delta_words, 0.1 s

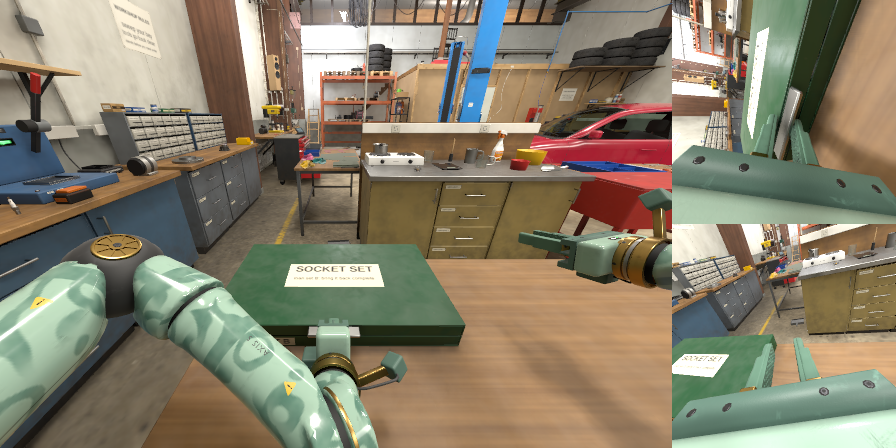R 388 215 384, -26 25 93, 96 1 27, 28. L -4 371 296, 0 42 91, 0 91 -42, 21. Base. Head 0 26. Camera 432, 0 43 90, 100 0 0

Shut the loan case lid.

R right 0 L left 1 down 2 close 1 E500501
